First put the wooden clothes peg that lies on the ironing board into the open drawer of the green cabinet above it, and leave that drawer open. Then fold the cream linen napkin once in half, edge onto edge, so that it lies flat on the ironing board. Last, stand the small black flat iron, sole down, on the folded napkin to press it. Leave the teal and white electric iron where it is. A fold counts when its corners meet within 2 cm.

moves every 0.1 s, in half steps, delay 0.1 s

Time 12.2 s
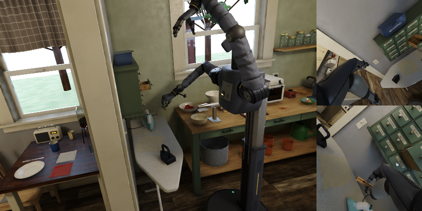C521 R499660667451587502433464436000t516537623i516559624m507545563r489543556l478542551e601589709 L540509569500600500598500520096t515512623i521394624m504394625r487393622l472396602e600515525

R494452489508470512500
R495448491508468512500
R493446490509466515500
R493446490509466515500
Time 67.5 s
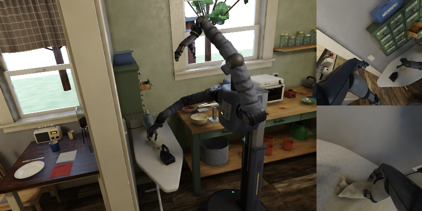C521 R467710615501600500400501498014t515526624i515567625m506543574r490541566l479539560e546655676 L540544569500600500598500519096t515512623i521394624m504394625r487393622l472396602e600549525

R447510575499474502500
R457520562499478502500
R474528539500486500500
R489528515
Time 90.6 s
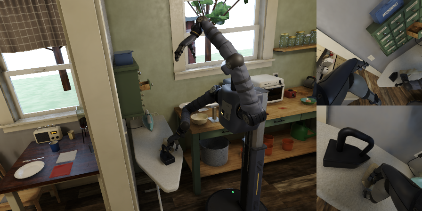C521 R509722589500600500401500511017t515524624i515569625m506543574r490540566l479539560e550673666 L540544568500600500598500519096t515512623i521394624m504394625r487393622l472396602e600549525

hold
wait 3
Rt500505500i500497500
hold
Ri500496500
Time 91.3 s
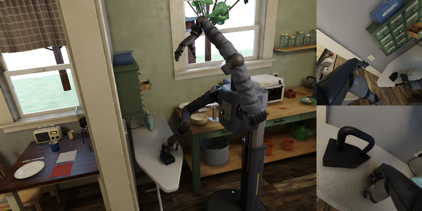C521 R509722589500600500401500511016t515525624i515568625m506543574r490540566l479539560e550674666 L541544569500600500598500519096t515512623i521394624m504394625r487393622l472396602e600549525

Rt500506500i500496500
Ri500496500
Rt500505500i500495500
Rt500506500i500495500
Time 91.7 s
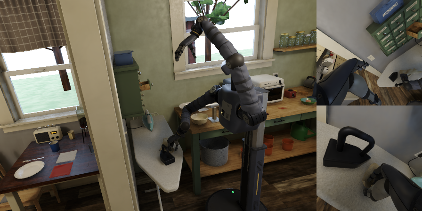C521 R509722589500600500401500511010t515529625i516565625m506543574r490540566l479539560e550674666 L541544568500600500598500519096t515512623i521394624m504394625r487393622l472396602e600549525

Rt500507499i500495500
Rt500507499i500495500
Rt500508499i500495500
Ri501495500
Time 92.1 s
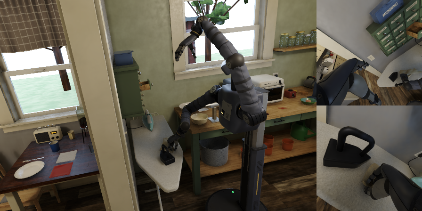C521 R509722589500600500401500511001t515535624i516559626m506543574r490540566l479539560e550674666 L541544568500600500598500519096t515512623i521394624m504394625r487393622l472396602e600549525

Rt501504500i501495500
Rt501504500i501494500
Rt500504500i501493499
Rt500504500i501492498
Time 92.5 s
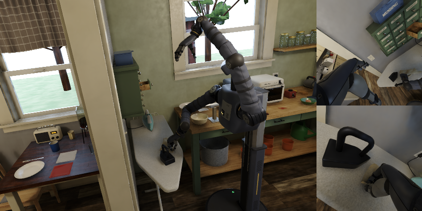C521 R508722589499600500401499511000t515540624i516556627m506543574r490540566l479539560e550674666 L541544569500600500598500519096t515512623i521394624m504394625r487393622l472396602e600549525

Rt500505500i501492498
Rt500506500i501496499
Rt500505498i501492498r500500499l500500499
Rt501509496i502486495m501500498r500500498l500500498
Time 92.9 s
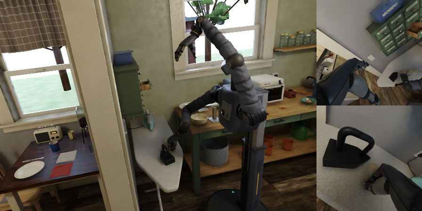C521 R509722589499600500401499511000t515541626i516556627m506543574r490540566l479539560e550674666 L541544569500600500598500519096t515512623i521394624m504394625r487393622l472396602e600549525

Rt501512495i502483494m501500497r500500497l501500497
Rr500500497
Rm500500497r500500497l501501497
Rm500500497r500500497
Rm500500497r500500497l500500498
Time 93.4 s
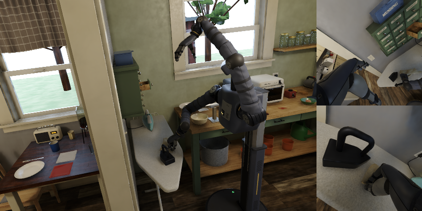C521 R508722589499600500401499511000t515541625i516555626m507543571r490540563l479539557e550674666 L541544568500600500598500519096t515512623i521394624m504394625r487393622l472396602e600549525

Rm500500497r500500497l500500498
Rm500500497l500500498
Rm500500497r500501497l500501498
Rm500500497l500501498
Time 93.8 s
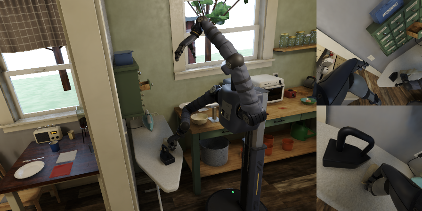C521 R508722589499600500401499511000t515541625i516555626m507543567r490540559l479540554e550674666 L541544568500600500598500519096t515512623i521394624m504394625r487393622l472396602e600549525

Rl500501498
Rm500501498r499501499
Rl500501499
Rr500501499
Rm500501499r500501499
Rr500502499
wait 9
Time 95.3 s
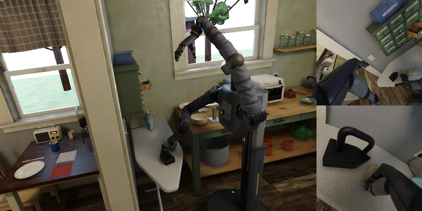C521 R508722589499600500401499511000t515541625i516555626m507545563r490543556l478542551e550674666 L541544568500600500598500519096t515512623i521394624m504394625r487393622l472396602e600549525

hold
hold
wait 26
R499488506
R497470512
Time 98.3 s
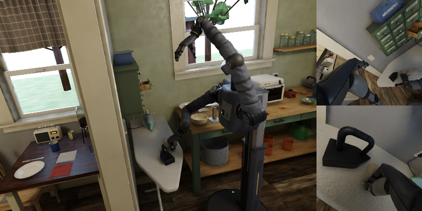C521 R509722589500600500401500511000t515541625i516554626m507545563r490543556l478542551e550674666 L541544568500600500598500519096t515512623i521394624m504394625r487393622l472396602e600549525

R490454517500498500500e491470520
R487450525500492500500
R486456540500484500500
R484466554500474500500
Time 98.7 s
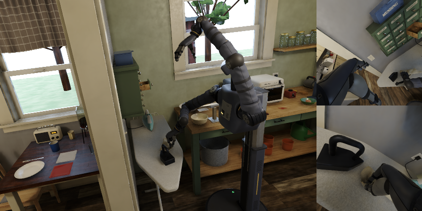C521 R506712594500600500400500507000t515541625i516554626m507545563r490543556l478542551e549668670 L540544568500600500598500519096t515512623i521394624m504394625r487393622l472396602e600549525

R481474566500466500500
R483478571498464499500
R483482571498464499500
R485484572500462500500
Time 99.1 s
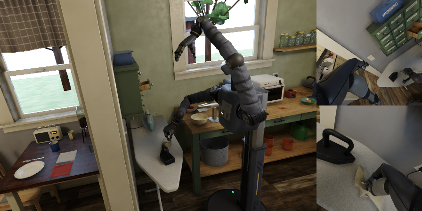C521 R503707608500600500402500483000t515541625i516554626m507545563r490543556l478542551e557657686 L540544569500600500598500519096t515512623i521394624m504394625r487393622l472396602e600549525

R485490572500464500500
R488494571500468500500
R490502570498470499500
R493506569498470499500
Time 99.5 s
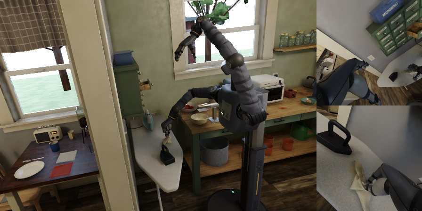C521 R500705623500600501409500458000t515541625i516554626m507545563r490543556l478542551e568645697 L540544568500600500598500519096t515512623i521394624m504394625r487393622l472396602e600549525

R496512568500474500500
R498514567500476500500
R499516565500476500500
R499518565500476500500
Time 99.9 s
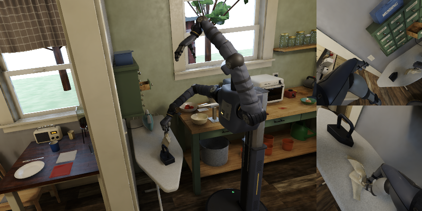C521 R499708638500600500419500441000t514541625i516554626m507545563r490543556l478542551e575637702 L540544569500600500598500519096t515512623i521394624m504394625r487393622l472396602e600549525

R499518565500476500500
R498516563500476500500
R497512551499480502500
R499508537500486500500
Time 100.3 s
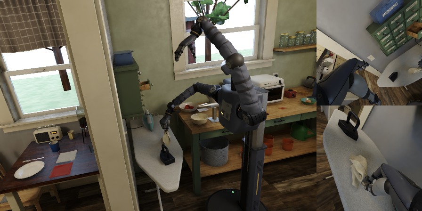C521 R499711652500600500430500428000t514541625i516554626m507545563r490543556l478542551e579634704 L540544569500600500598500519096t515512623i521394624m504394625r487393622l472396602e600549525

R500504520500492500500
hold
hold
hold
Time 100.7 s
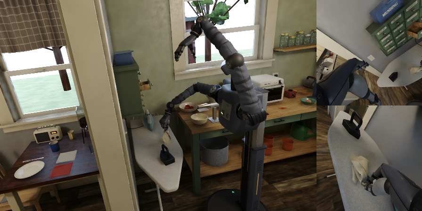C521 R499712656500600500434500425000t514541625i516554626m507545563r490543556l478542551e580634704 L540544569500600500598500519096t515512623i521394624m504394625r487393622l472396602e600549525

hold
hold
hold
hold
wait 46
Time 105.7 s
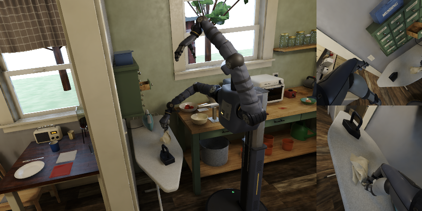C521 R499712656500600500434500425000t514541625i516554626m507545563r490543556l478542551e580634704 L540544569500600500598500519096t515512623i521394624m504394625r487393622l472396602e600549525

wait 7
Lm500501500
Li498500500m500515500r500508501l500501501
Li496500500m500547485r500538496l502520507
Li495500500m501555465r502563471l505552498
Lm502543453r502554450l507563471
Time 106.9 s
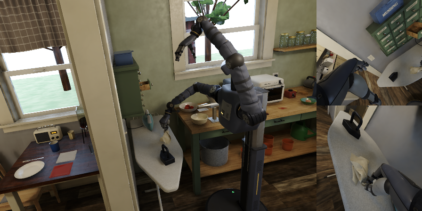C521 R499712656500600500434500425000t514541625i516554626m507545563r490543556l478542551e580634704 L540544569500600500598500519093t515512623i519394624m504413624r487406623l472400605e600549525

Li498500500m502518464r502528451l505542452
Lr501505472
Lm501501494l500500482
Lr500499497
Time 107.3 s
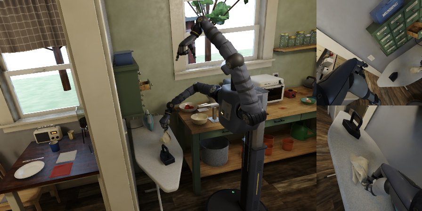C521 R499712656500600500434500425000t514541625i516554626m507545563r490543556l478542551e580634704 L540544569500600500598500520072t515512623i516395624m506456576r490460569l478462565e600549525

Lr500500499l501500498
L500506500500502500500t500495501i500505501r500500499
L497524503500506500500t500488501i500511501e492500470
L494546504500510500500t500488501i500512501e485504445
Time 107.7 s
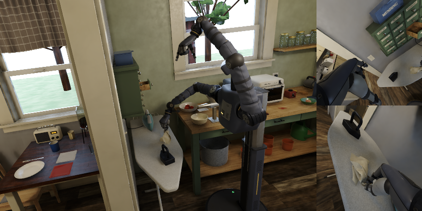C521 R499712656500600500434500425000t514541625i516554626m507545563r490543556l478542551e580634704 L540545569500600500598500519070t515511623i516396624m507456574r490460566l479461560e600549524

L490572507500518500500t500487500i500513500e482506428
L489592510500524500500t500488500i500513500e483510422
L488602512501526498500t500487500i500513500e478514427
L489604515503526499500t500487500i500513500e474518436
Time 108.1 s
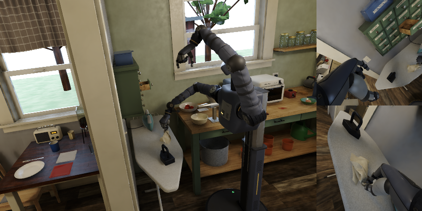C521 R499712656500600500434500425000t514541625i516554626m507545563r490543556l478542551e580634704 L538559571500600499600501507046t515495624i516413625m507456574r490460566l479461560e597550510

L488606517502526501500t500488500i500512500e470524445
L486606516500526500500t500490500i500512500e467526452
L487606514500528500500t500491500i500510500e465528460
L485606513500528500500t500491500i500504500e463530466
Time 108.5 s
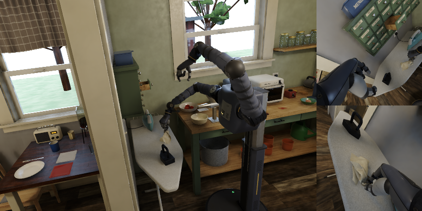C521 R499712656500600500434500425000t514541625i516554626m507545563r490543556l478542551e580634704 L536582574500600500599500487023t515480624i516428625m507456574r490460566l479461560e591555498

L486606516501526498500t500497500i499503500e460532473
L485604518501526498500t500497500e458534481
L482604520502526501500t500496499i500505499l500500499e457536487
L480604524502524501500t500499500i500501500
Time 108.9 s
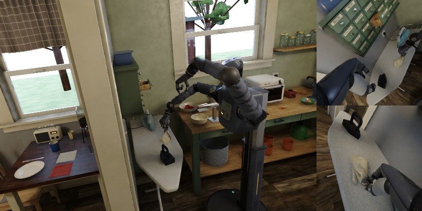C521 R499712656500600500434500425000t514541625i516554626m507545563r490543556l478542551e580634704 L533605577500600500595500467014t515474624i515434625m507456574r490460566l479461560e582562492

L478602525500524500500t500495499i501505499
L477602527500526500500t500501500i500498500
L475600531500526500500e451544515
L474598534502524501500i499497501e453544522
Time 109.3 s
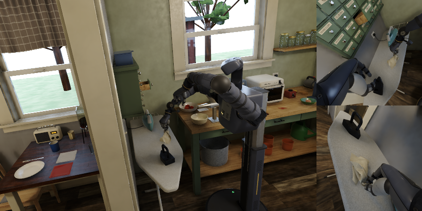C521 R499712656500600500434500425000t514541625i516554626m507545563r490543556l478542551e580634704 L528627583500600500587500450008t515470624i516437625m507456574r490460566l479461559e571571493

L470596537502522501500e451550526
L470596537500522500500e449556530
L467596538500522500500e450560532
L467594540502522501500e454564534
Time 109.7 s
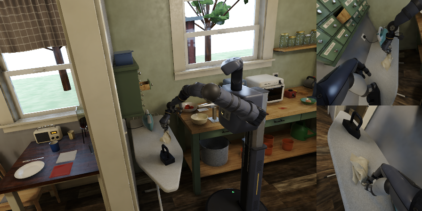C521 R499712656500600500434500425000t514541625i516554626m507545563r490543556l478542551e580634704 L522649591501600500576499435012t515472624i515434626m507456574r490460566l479461559e560582499

L467594540502522501500e458570536
L467594540501524503500e458584534
L467592540501524503500e457612527
L467594540502522501500e461636522
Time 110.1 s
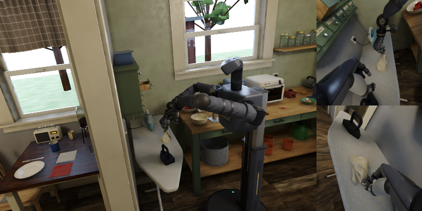C521 R499712656500600500434500425000t514541625i516554626m507545563r490543556l478542551e580634704 L515669600500600500564500423012t515472624i515434626m507456574r490460566l479461559e551597506

L467594540502522501500e473644525
Re502500501 L467594540500522500500e488642536
L467594540499520502500e501638547
L467592540501518503500e513628554
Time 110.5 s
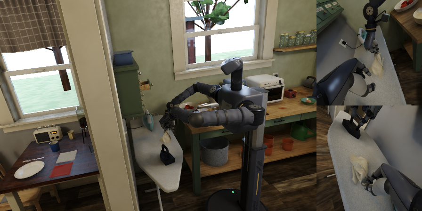C521 R499712655500600500434500425000t514541625i516554626m507545563r490543556l478542551e580634704 L508690609501600500550500413012t515472624i515434626m507456574r490460566l479461559e545627513

L470588537502514501500e521608560
L473578530500508500500e523574561
L481556522e515536549
L487534514e510518531
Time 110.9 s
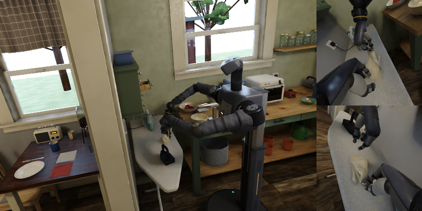C521 R499712656500600500434500425000t514541625i516554626m507545563r490543556l478542551e580634704 L502709617501600500540500408012t515472624i515434626m507456574r490460566l479461559e549650526

L493514506
hold
hold
hold
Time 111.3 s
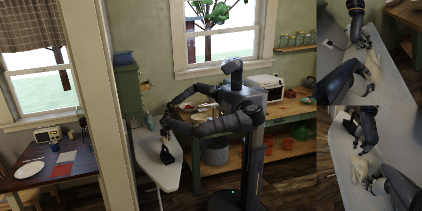C521 R499712656500600500434500425000t514541625i516554626m507545563r490543556l478542551e580634704 L500713619501600500540500408012t515472624i515434626m507456574r490460566l479461559e550652530

hold
L500500500
hold
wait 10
L503516499500508500500
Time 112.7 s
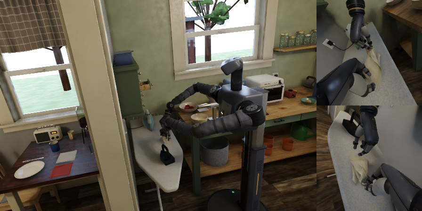C521 R499712656500600500434500425000t514541625i516554626m507545563r490543556l478542551e580634704 L500713619500600500540500408012t515472624i515434626m507456574r490460566l479461559e550652530

L504532500500514500500
L504536502500512500500
L502530501502508501500
L500526500
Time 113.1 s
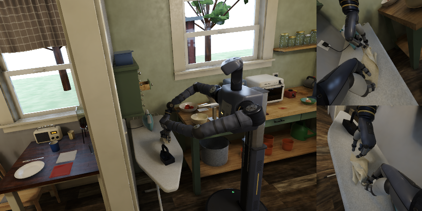C521 R499712656500600500434500425000t514541625i516554626m507545563r490543556l478542551e580634704 L501718619501600500534500406012t515472624i515434626m507456574r490460566l479461559e552656532

L501522498
hold
Lt500499500
L501508498498500499500
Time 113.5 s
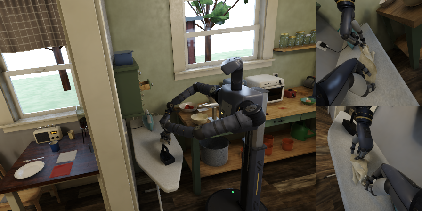C521 R499712656500600500434500425000t514541625i516554626m507545563r490543556l478542551e580634704 L501722619500600501532501405012t515472624i515435626m507456574r490460566l479461559e553658533

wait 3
Lt499499501
hold
hold
Lt500495500i501506500
Lt501493500
Li501507500
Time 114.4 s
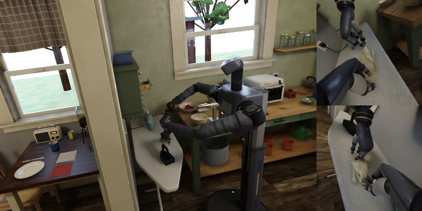C521 R499712656500600500434500425000t514541625i516554626m507545563r490543556l478542551e580634704 L501722619500600500532500405011t515471625i515435626m507456574r490460566l479461559e553658533

Lt501492499i501507499
Lt500491499i500506500
Lt500491499i500506500
Lt500491499i501505500
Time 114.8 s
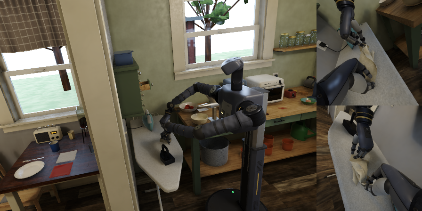C521 R499712655500600500434500425000t514541625i516554626m507545563r490543556l478542551e580634704 L501722619500600500532500405004t515468626i516443626m507456574r490460566l479461559e553658533

Lt500489499i501506499
Lt500488499i501506499
Lt500488498
Li500501500
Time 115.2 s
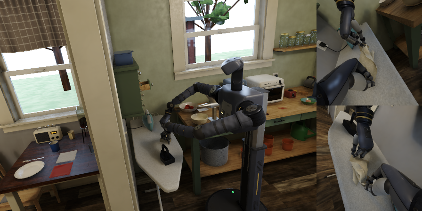C521 R499712655500600500434500425000t514541625i516554626m507545563r490543556l478542551e580634704 L501722619500600500532500405000t515465627i517450625m507456574r490460566l479461559e553658533

Lt501486496i501506498m500500499r500500499
Lt502483495i502511496m500500497r500500497l501500498
Lt502483495l501500497
Li502510496m500500497r500500497
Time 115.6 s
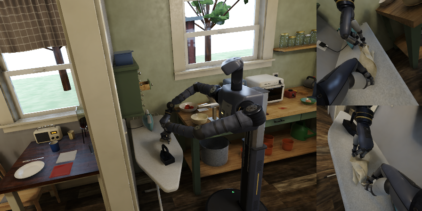C521 R499712655500600500434500425000t514541625i516554626m507545563r490543556l478542551e580634704 L501722619500600500532500405000t514461626i518452625m507456572r490460564l479461558e553658533

Lt502482495i501510496m500500497r500500497l501500497
Lm500500497r500500497
Lt502482494i501511495m500500497r500500497l500500498
Lt502481494m500500497r500499497l500500498
Lm500500497l500499498
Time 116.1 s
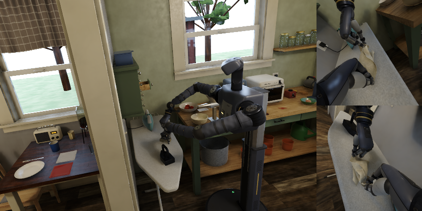C521 R499712655500600500434500425000t514541625i516554626m507545563r490543556l478542551e580634704 L501722619500600500532500405000t514461626i517452625m507456568r490460560l479461555e553658533

Lm500500497r500499498l500499498
Lm500500497r500499498
Ll500499499
Lm500499498r500499499l500499499
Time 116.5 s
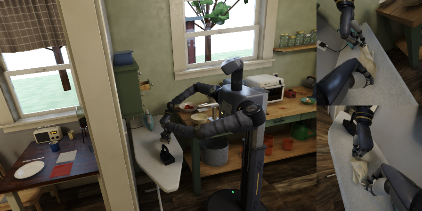C521 R499712655500600500434500425000t514541625i516554626m507545563r490543556l478542551e580634704 L501722619500600500532500405000t514460626i517451625m507456565r490459558l479460552e553658533

Lr499499499l500499499
Lr499499499l500499499
Lr500499499
Lr500499499
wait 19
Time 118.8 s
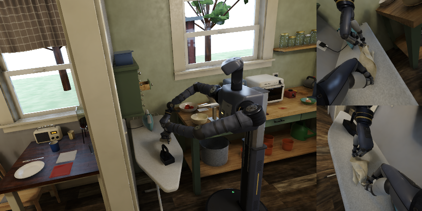C521 R499712655500600500434500425000t514541625i516554626m507545563r490543556l478542551e580634704 L501722619500600500532500405000t514460626i517451625m507455563r490457556l478458551e553658533

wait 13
L497496501
L498482499
L502470496500494500500t503483495
L508464493500486500500
